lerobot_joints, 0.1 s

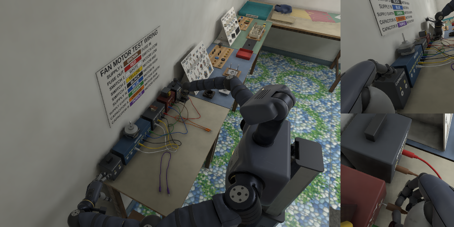R joints 70 63 -97 61 -107 50 -62, 588 -578 39, 42 32 -85, -12 -90 -41, 0, tips 18 34 106, 19 56 108, 6 44 67, -10 42 60, -22 40 54. L joints 64 31 -56 28 132 -85 -75, 639 239 152, -16 -58 -80, -44 76 -47, 96, tips 15 12 123, 21 -106 124, 4 -106 125, -13 -107 122, -28 -104 102. Torso joints 735. Camera 188 613 1166, 25 -67 -70, -93 -36 1
{"right_j1.pos": 70.3, "right_j2.pos": 62.8, "right_j3.pos": -97.3, "right_j4.pos": 60.6, "right_j5.pos": -106.6, "right_j6.pos": 49.6, "right_j7.pos": -61.9, "right_grip.pos": 0, "right_thumb_x.pos": 17.5, "right_thumb_y.pos": 34.4, "right_thumb_z.pos": 106.1, "right_index_x.pos": 18.9, "right_index_y.pos": 55.8, "right_index_z.pos": 108.4, "right_middle_x.pos": 6.4, "right_middle_y.pos": 43.8, "right_middle_z.pos": 66.8, "right_ring_x.pos": -9.8, "right_ring_y.pos": 41.7, "right_ring_z.pos": 59.7, "right_little_x.pos": -21.5, "right_little_y.pos": 40.0, "right_little_z.pos": 53.7, "left_j1.pos": 64.3, "left_j2.pos": 30.8, "left_j3.pos": -55.6, "left_j4.pos": 27.5, "left_j5.pos": 131.6, "left_j6.pos": -85.1, "left_j7.pos": -75.4, "left_grip.pos": 100, "left_thumb_x.pos": 15.0, "left_thumb_y.pos": 12.0, "left_thumb_z.pos": 123.1, "left_index_x.pos": 21.1, "left_index_y.pos": -105.7, "left_index_z.pos": 124.2, "left_middle_x.pos": 4.0, "left_middle_y.pos": -106.2, "left_middle_z.pos": 125.3, "left_ring_x.pos": -12.5, "left_ring_y.pos": -106.9, "left_ring_z.pos": 121.5, "left_little_x.pos": -28.1, "left_little_y.pos": -104.4, "left_little_z.pos": 102.2, "t1.pos": 735.3}

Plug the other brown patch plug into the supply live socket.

{"right_j1.pos": 70.4, "right_j2.pos": 62.4, "right_j3.pos": -97.1, "right_j4.pos": 60.0, "right_j5.pos": -106.4, "right_j6.pos": 49.7, "right_j7.pos": -62.3, "right_grip.pos": 0, "right_thumb_x.pos": 17.7, "right_thumb_y.pos": 36.7, "right_thumb_z.pos": 104.8, "right_index_x.pos": 19.5, "right_index_y.pos": 51.7, "right_index_z.pos": 106.3, "right_middle_x.pos": 6.4, "right_middle_y.pos": 44.0, "right_middle_z.pos": 66.6, "right_ring_x.pos": -9.9, "right_ring_y.pos": 41.8, "right_ring_z.pos": 59.8, "right_little_x.pos": -20.9, "right_little_y.pos": 40.8, "right_little_z.pos": 53.4, "left_j1.pos": 64.3, "left_j2.pos": 30.7, "left_j3.pos": -55.6, "left_j4.pos": 27.2, "left_j5.pos": 131.6, "left_j6.pos": -85.2, "left_j7.pos": -75.5, "left_grip.pos": 100, "left_thumb_x.pos": 15.0, "left_thumb_y.pos": 12.0, "left_thumb_z.pos": 123.1, "left_index_x.pos": 21.1, "left_index_y.pos": -105.6, "left_index_z.pos": 124.2, "left_middle_x.pos": 4.0, "left_middle_y.pos": -106.2, "left_middle_z.pos": 125.3, "left_ring_x.pos": -12.6, "left_ring_y.pos": -106.9, "left_ring_z.pos": 121.5, "left_little_x.pos": -28.2, "left_little_y.pos": -104.3, "left_little_z.pos": 102.2, "t1.pos": 735.3}
